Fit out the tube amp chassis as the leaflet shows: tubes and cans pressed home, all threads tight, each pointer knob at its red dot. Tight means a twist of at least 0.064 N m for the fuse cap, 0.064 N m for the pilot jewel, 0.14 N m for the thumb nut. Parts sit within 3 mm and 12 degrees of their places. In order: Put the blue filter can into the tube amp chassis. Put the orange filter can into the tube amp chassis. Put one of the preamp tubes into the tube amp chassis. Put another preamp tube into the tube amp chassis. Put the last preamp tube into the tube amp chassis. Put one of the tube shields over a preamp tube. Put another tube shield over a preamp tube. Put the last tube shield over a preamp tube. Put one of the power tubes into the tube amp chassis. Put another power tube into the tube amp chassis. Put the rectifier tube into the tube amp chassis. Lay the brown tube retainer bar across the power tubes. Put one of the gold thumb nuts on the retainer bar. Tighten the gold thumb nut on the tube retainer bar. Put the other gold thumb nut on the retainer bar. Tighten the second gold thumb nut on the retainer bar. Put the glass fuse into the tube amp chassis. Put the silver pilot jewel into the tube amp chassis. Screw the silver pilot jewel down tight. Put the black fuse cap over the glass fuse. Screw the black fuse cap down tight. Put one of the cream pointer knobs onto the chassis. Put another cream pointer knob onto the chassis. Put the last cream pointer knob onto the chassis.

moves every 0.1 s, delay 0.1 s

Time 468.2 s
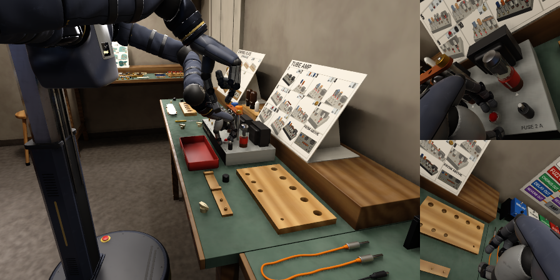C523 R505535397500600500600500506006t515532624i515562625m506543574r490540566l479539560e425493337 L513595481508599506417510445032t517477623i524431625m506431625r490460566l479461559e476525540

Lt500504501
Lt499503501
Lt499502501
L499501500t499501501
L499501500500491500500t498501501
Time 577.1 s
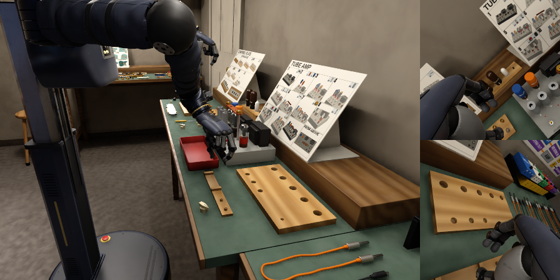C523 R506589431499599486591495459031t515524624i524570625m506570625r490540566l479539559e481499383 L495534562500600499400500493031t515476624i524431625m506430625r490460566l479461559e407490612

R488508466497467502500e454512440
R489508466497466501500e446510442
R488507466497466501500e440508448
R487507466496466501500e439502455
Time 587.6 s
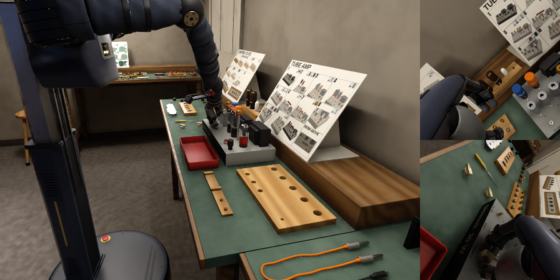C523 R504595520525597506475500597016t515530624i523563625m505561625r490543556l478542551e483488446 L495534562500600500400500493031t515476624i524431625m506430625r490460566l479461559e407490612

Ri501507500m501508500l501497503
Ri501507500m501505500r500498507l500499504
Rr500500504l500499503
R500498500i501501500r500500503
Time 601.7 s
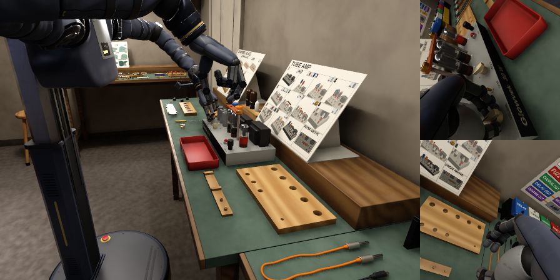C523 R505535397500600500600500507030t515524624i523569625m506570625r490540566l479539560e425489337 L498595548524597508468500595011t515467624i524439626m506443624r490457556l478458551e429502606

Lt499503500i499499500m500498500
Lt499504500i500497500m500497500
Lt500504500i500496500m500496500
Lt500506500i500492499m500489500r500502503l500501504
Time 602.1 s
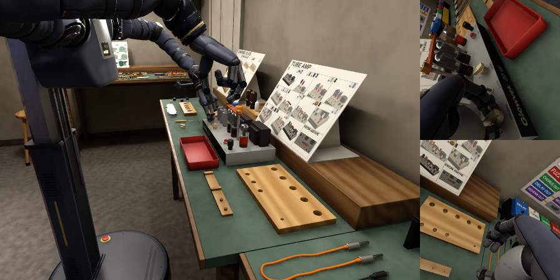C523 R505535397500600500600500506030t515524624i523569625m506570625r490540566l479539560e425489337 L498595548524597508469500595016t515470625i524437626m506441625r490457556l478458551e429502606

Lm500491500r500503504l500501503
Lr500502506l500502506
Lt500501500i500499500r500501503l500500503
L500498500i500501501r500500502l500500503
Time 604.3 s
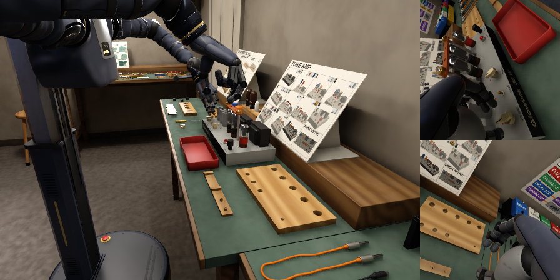C523 R505535397500600500600500507030t515524624i523569625m506570625r490540566l479539560e425489337 L497585548524597510462500593031t514476625i524430625m506431625r490460566l479461560e425499608

L489500503500478500500e482511504
L489502503500476500500e483514503
L488504505500473500500e483514503
L487504506500469500500e488513501
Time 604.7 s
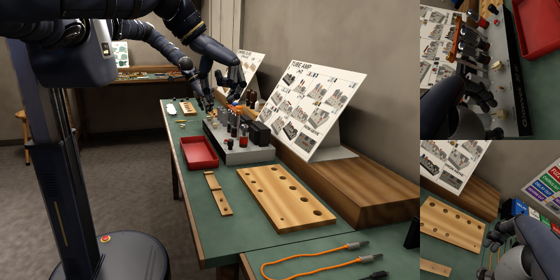C523 R505535398500600500600500507030t515524624i523569625m506570625r490540566l479539560e425489337 L492585549519597517434499576031t514476625i524430625m506431625r490460566l479461560e418502610

L487503505500467499500
L487502504500466499500
L486503504500466499500
L486504505500466500500
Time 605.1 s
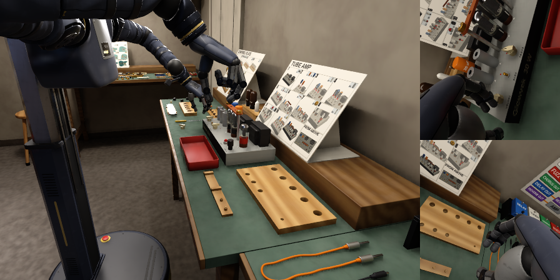C523 R505535397500600500600500507030t515524624i523569625m506570625r490540566l479539560e425489337 L486587552509597524407500536031t514476625i524430625m506431625r490460566l479461560e415507610

L486504506500466500500
L486505506501466500500
L485505506501466501500
L485505505500467501500e520515490
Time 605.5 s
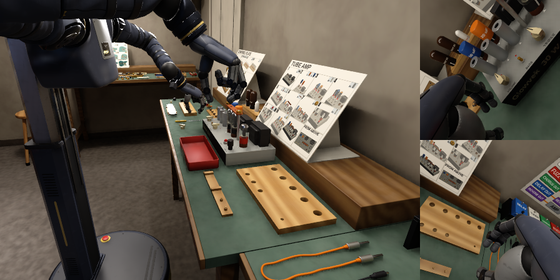C523 R505535397500600500600500507030t515524624i523569625m506570625r490540566l479539560e425489337 L479588554497597525401501487031t514476625i524430625m506431625r490460566l479461560e419514607

L485504505500467501500
L485504506501466501500
L485505507501466501500
L485506507500466501500
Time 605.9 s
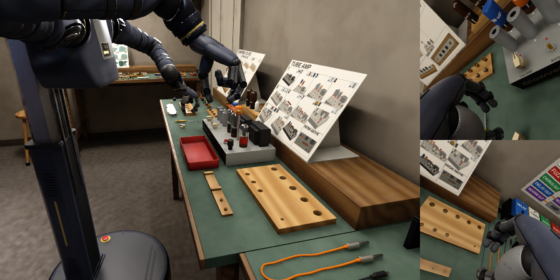C523 R505535397500600500600500507030t515524624i523569625m506570625r490540566l479539560e425489337 L472590557486597521419501441031t514476625i524430625m506431625r490460566l479461560e426520604

L485511507500467501500
L486517506500469501500e506514491
L491522504500479501500e505512492
L496522502500490501500
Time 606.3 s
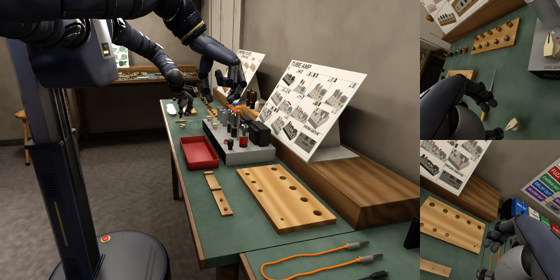C523 R505535397500600500600500507030t515524624i523569625m506570625r490540566l479539560e425489337 L466595559478597511454500411031t514476625i524430625m506431625r490460566l479461560e429527600

L499515501
hold
hold
hold
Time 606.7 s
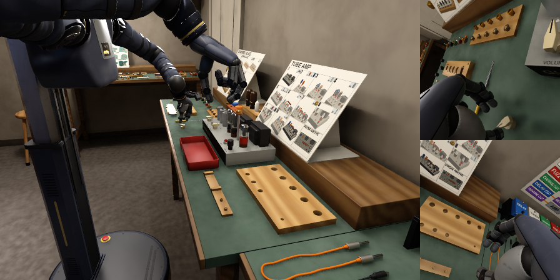C523 R505535397500600500600500507030t515524624i523569625m506570625r490540566l479539560e425489337 L466601559476597510459500409031t514476625i524430625m506431625r490460566l479461560e429529598

L498502498500494500500
L497506497501488500500
L497511497501488500500
L498514497500491500500
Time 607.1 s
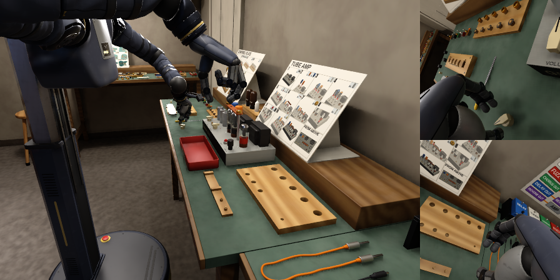C523 R505535397500600500600500507030t515524624i523569625m506570625r490540566l479539560e425489337 L465602559476597508469500405031t514476625i524430625m506431625r490460566l479461560e430531597

L499516499500495500500
L500515500
L499510500
hold
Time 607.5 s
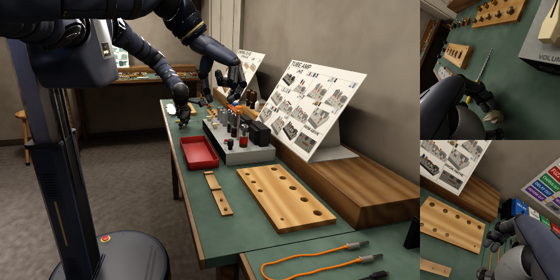C523 R505535397500600500600500507030t515524624i523569625m506570625r490540566l479539560e425489337 L465608558475597507475501403030t514476625i523431625m506431625r490460566l479461560e431535594

hold
Lt501495500i500504500m500503501
Lt501494500m500504501
Lt500494500i500505500m500504500
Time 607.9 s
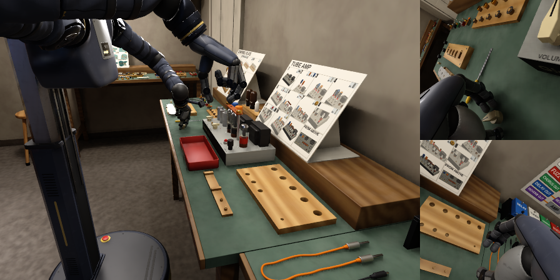C523 R505535397500600500600500507030t515524624i523569625m506570625r490540566l479539560e425489337 L465608558475597507475501403027t515474625i523431625m506432625r490460566l479461560e431536594

Lt500495500i500505500m500506500
Lt500495500i500506500m500506500
Lt500495500i500507500m500505500
Lt500495500i500507500m500506500
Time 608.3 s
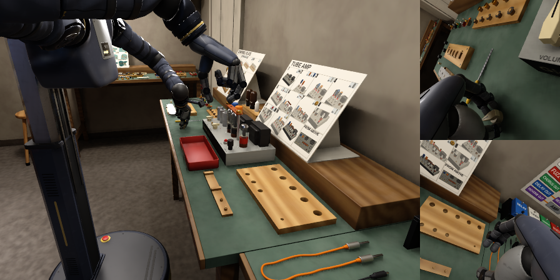C523 R505535397500600500600500507030t515524624i523569625m506570625r490540566l479539560e425489337 L465608558476597508475501403017t515468625i523433626m506438626r490460566l479461560e431536594

Lt500500499i500508499m500501499
Li500509499
Lt500498499i500506499m500503499
Lt500491498i500505498m500505499r500500499
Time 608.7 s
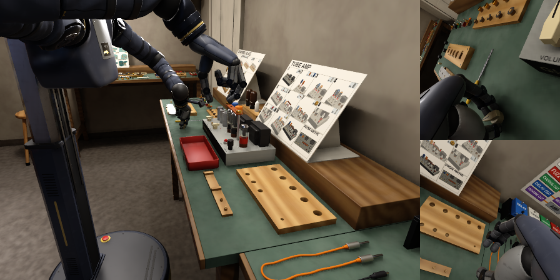C523 R505535397500600500600500507030t515524624i523569625m506570625r490540566l479539560e425489337 L465608558476597508475502403015t515469624i524438627m506440625r490460566l479461560e431535594

Lt501485496i499506497m500507498r500500497l500500497
Lt501483495i499508497m499507497l501500497
L499501499r500500497
L499494499i499509498r500500497l501499498
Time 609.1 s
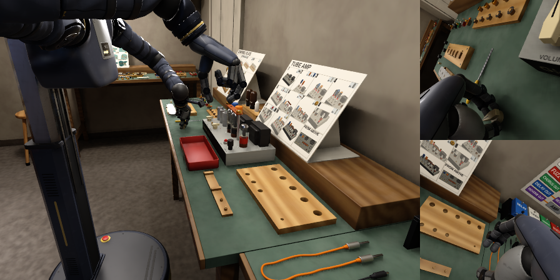C523 R505535397500600500600500507030t515524624i523569625m506570625r490540566l479539560e425489337 L465608558475597508475501403012t515466624i524437626m506441626r490460563l479461557e431536594

L500488499t501486496m500508497l500500498
L501489500t501488497i498508498m500507497r500500497l500500498
Lt501490497i498507498m500506497r500500497l500500498
Ll500499498
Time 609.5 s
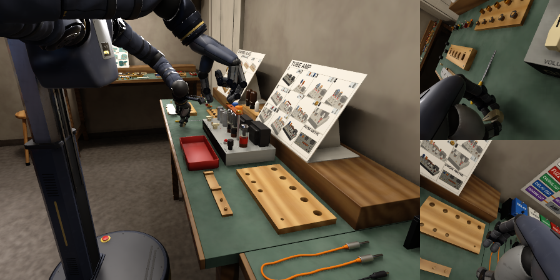C523 R505535397500600500600500506030t515524624i523569625m506570625r490540566l479539560e425489337 L465605558475597507475501403012t515467625i524438626m506441626r490460560l479460555e431534595

Lt501488497m500505498r500499497l500499498
L500498500i499506498l500499498
L501486499500502500500
L503473498500507500500e503486506
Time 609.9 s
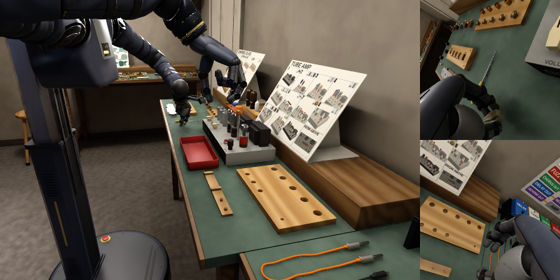C523 R505535397500600500600500507030t515524624i523569625m506570625r490540566l479539560e425489337 L465604558475597507474500403012t515467625i524438626m506442625r490459557l478459552e431534595

L509469494500518500500r500499499l500499499e506483506
L514473489500529500500e506484505
L517483487500534500500e505487504
L517492487500535500500t501488496i499507498m500506497r499498499e502488505
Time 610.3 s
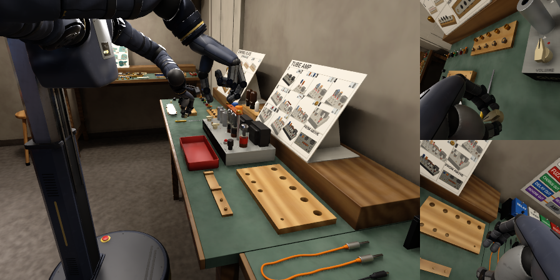C523 R505535397500600500600500507030t515524624i523569625m506570625r490540566l479539560e425489337 L469592555479597514446500416012t515467625i524438626m506441626r490459556l478458551e432528598

L517496488500535500500t501487496e498488506
L516496488499535500500t501485495i499508498m499507497e495486508
L516495487499535500500m499507497
L516495488500535500500
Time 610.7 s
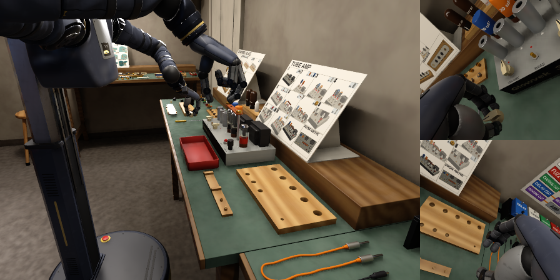C523 R505535397500600500600500507030t515524624i523569625m506570625r490540566l479539560e425489337 L477590550488597523411500454012t516466625i524438626m506442625r490457556l478458551e432523600

L516495488500535500500i498509497
L516496488499535499500
L516496489499535499500
L516496489499535500500e490481509
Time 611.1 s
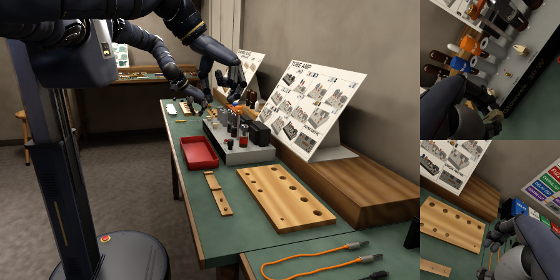C523 R505535397500600500600500507030t515524624i523569625m506570625r490540566l479539560e425489337 L484588545501596527400500504011t516466625i524438626m506442625r489457556l478458551e428517604

L516496489499535500500
L517496489499535500500
L517496489499535501500
L517496489499535501500
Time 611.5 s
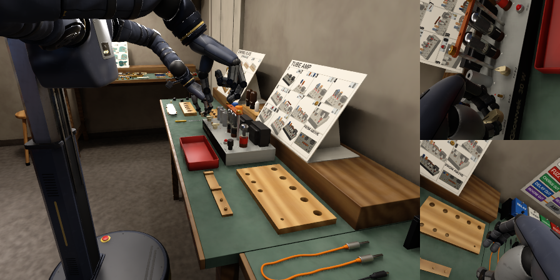C523 R505535397500600500600500507030t515524624i523569625m506570625r490540566l479539560e425489337 L492586540514596523416499554011t516466625i524438626m506442625r489457556l478458551e425510606

L516496490498534500500
L516497490498533500500e520477495
L514503493499525499500e524479492
L510510496500516499500e519491492
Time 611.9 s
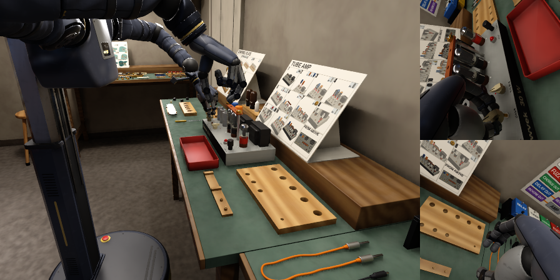C523 R505535398500600500600500506030t515524624i523569625m506570625r490540566l479539560e425489337 L499585535522597513451500587011t516466625i524438626m506442625r489457556l478458551e430503605

L504510498e510500495
L501504500499502500500t500490497i499506498m500505497
hold
hold
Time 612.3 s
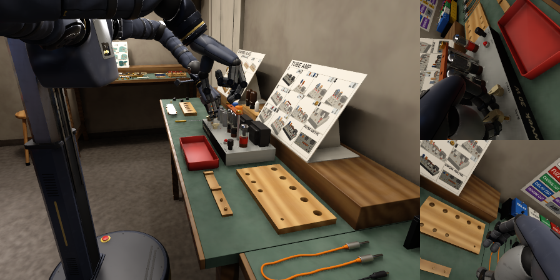C523 R505535397500600500600500507030t515524624i523569625m506570625r490540566l479539560e425489337 L501588534524597510460501592012t516467625i524438626m506442625r489457556l478458551e436501603

L501504500500501500500t500488496m500505498
L502508500501502500500
L502508500501502500500
L501507500500501500500
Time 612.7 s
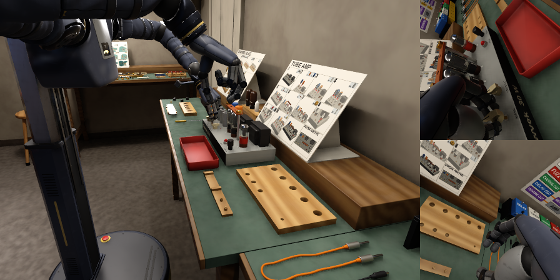C523 R505535397500600500600500507030t515524624i523569625m506570625r490540566l479539560e425489337 L501590534524597510462500592012t515467625i524438626m506442625r489457556l478458551e436501603

L500507500
L499507500
L500504500t501491497
L500502500
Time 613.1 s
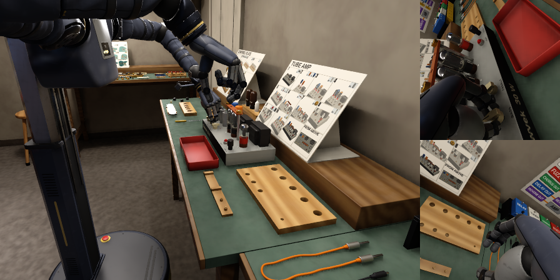C523 R505535397500600500600500507030t515524624i523569625m506570625r490540566l479539560e425489337 L501593534524597510462500593010t515465624i524438626m506442625r489457555l478458551e438503602

hold
hold
L499505501t501487497i499507498m500505498
L499509500t502484496i498508498m500507497
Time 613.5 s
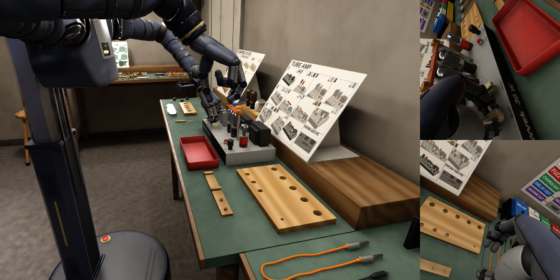C523 R505535397500600500600500507030t515524624i523569625m506570625r490540566l479539560e425489337 L501593534524597510462500593011t515467624i524438626m506442625r489457555l478458551e438503602

L500508500t502483495i498509498
Lt503480493i498510497m499508496
L499505501t503477492m499508496
Li498510497m499509496
Lt504478492
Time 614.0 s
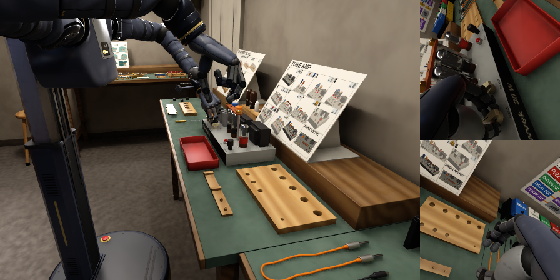C523 R505535397500600500600500507030t515524624i523569625m506570625r490540566l479539560e425489337 L501595534525596510462501593011t514467625i524439626m506443624r489457555l478458551e438504602

L499502501
L499499501t503483495i499508498m500506497
L500499501t501494499i500503499m500503499
Lt499501500i500500499m500500499
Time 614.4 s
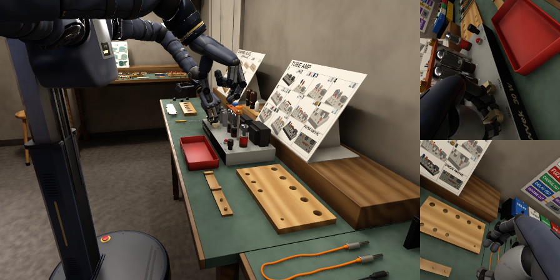C523 R505535397500600500600500507030t515524624i523569625m506570625r490540566l479539560e425489337 L501594534524597510462500593011t515466625i523438626m505443625r489457555l478458551e438504602

Lt499502500i500498500m500498500
Lt499503500i499497500m500497500
Lt500504500i499496500m500496500
Lt500508500i500492500m500490500r500502504l500502504
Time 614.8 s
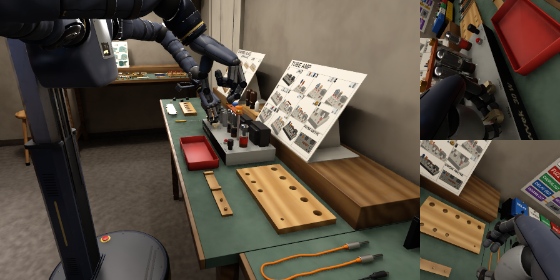C523 R505535397500600500600500506030t515524624i523569625m506570625r490540566l479539560e425489337 L501594534524597510462500593016t514469625i524436626m505440625r489457555l478458551e438503602

Lt501506499i500495499r500501504l500501503
Lm501494500r501502507l501502506
Li500501500l500500503
L500498500r500500502l500500503
